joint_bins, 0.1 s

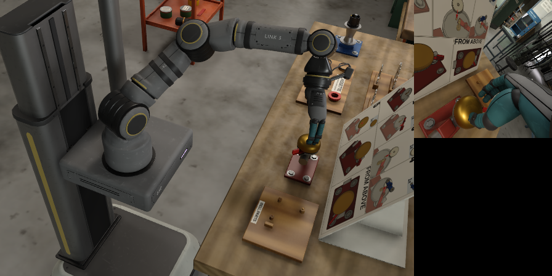R joints -67 55 -81 66 19 88 75, 520 127 123, 0 0 -100, 26 -97 0, 32, tips 13 20 104, 18 65 105, 3 64 105. Torso joints 428. Base. Camera 561 -701 855, -26 67 -70, 92 40 4

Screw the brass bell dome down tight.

114 107 129 151 123 95 92 127 128 128 128 128 128 128 128 128 128 128 128 128 128
